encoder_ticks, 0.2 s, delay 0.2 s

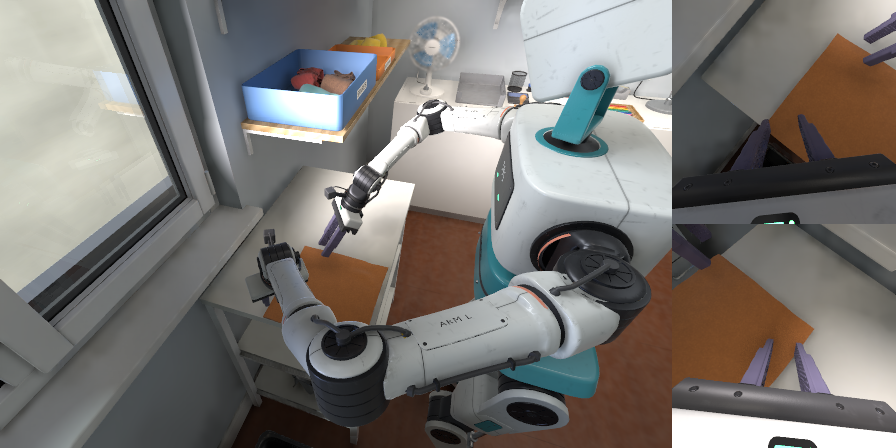R joints 75 34 -98 99 -126 54 45, 541 -72 825, 41 25 -88, 53 -85 0, 38. L joints 88 38 -108 86 -92 47 4, 584 150 847, 29 -28 -92, -70 -71 0, 49. Torso joints 375. Base. Camera 254 578 1545, 27 -70 -66, -94 -34 -2
2903,2437,934,3179,617,2664,2559,38,3045,2486,825,3023,999,2586,2095,49,375,0,0,2048

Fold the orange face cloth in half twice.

2907,2430,931,3071,695,2547,2393,50,3013,2465,831,2957,1017,2568,2042,49,376,0,0,2048
